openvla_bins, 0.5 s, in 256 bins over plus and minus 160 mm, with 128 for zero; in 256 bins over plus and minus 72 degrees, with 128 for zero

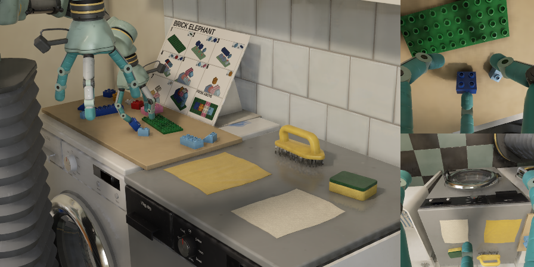R -193 -63 1228, 3 94 34, -4 -34 94, 142, tips 0 -82 147, 71 41 147, -71 41 147. L -171 -60 1964, 22 90 38, 69 13 -71, 67, tips 0 41 147, 36 -20 147, -36 -21 147. Base. Camera 664, -3 -94 -34

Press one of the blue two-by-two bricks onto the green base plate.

128 128 128 128 128 128 255 128 128 128 128 128 128 128 128 128 116 128 125 128 128 128 121 128 128 128 128 128 128 128 128 128 128 128 128
